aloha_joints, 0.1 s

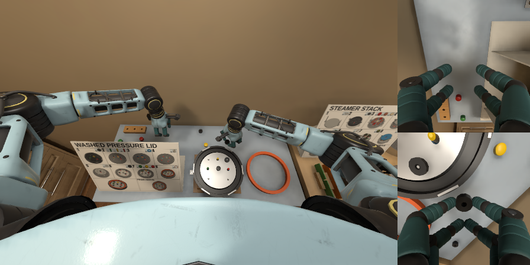R joints 49 42 -77 105 52 -85 31, 421 -160 121, 6 -7 -100, 85 52 1, 20, tips 18 -18 130, 19 19 131, -19 8 127, -19 -7 127. L joints 81 42 -107 98 79 -69 58, 460 170 156, 0 0 -100, -100 3 0, 34, tips 18 25 131, 19 -25 131, -19 -25 131, -19 25 131. Torso joints 906. Base. Head 0 60. Camera 121 0 729, 49 0 -87, 0 -100 0
[1.416, 0.727, -1.860, 1.713, 1.385, -1.204, 1.009, 0.31, 0.018, 0.025, 0.131, 0.019, -0.025, 0.131, -0.019, -0.025, 0.131, -0.019, 0.025, 0.131, 0.855, 0.726, -1.343, 1.831, 0.909, -1.487, 0.535, 0.18, 0.018, -0.018, 0.130, 0.019, 0.019, 0.131, -0.019, 0.008, 0.127, -0.019, -0.007, 0.127, 0.906, 0.000, 0.000, 0.000, -0.001, 1.052]

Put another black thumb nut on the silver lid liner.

[1.413, 0.727, -1.861, 1.711, 1.383, -1.201, 1.009, 0.30, 0.018, 0.026, 0.131, 0.019, -0.025, 0.131, -0.019, -0.024, 0.131, -0.019, 0.025, 0.131, 0.882, 0.642, -1.455, 1.919, 0.873, -1.488, 0.338, 0.05, 0.018, -0.010, 0.128, 0.019, 0.005, 0.126, -0.019, 0.008, 0.127, -0.019, -0.005, 0.126, 0.907, 0.000, 0.000, 0.000, 0.000, 1.052]
